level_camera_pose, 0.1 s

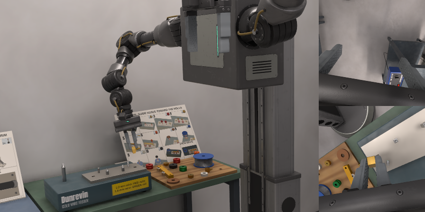R -135 463 1745, 19 97 -15, -97 16 -20, 15. L 93 31 859, 0 100 0, 41 0 -91, 110. Base. Camera 1417, -1 17 99, 100 5 0
R466616686519597485403516480015 L523508465500600500541500409110 B500500500

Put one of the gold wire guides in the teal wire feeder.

R457615683522593471405514471000
